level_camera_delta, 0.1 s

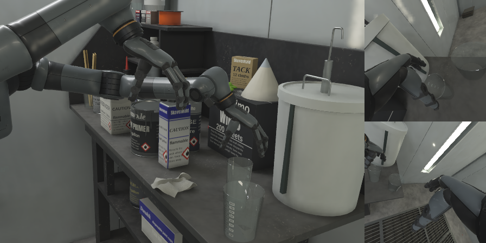R -47 197 796, 0 100 0, 96 0 -27, 96, tips 17 -13 122, 29 106 123, 6 107 125, -18 107 121. L 193 405 1042, -1 100 0, -97 -1 24, 96, tips 17 12 122, 29 -105 123, 6 -106 125, -18 -106 121. Camera 598, 1 30 95, 100 -3 0

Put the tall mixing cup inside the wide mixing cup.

R500500500 L500504500t500500500i500500500m500500500r500500500
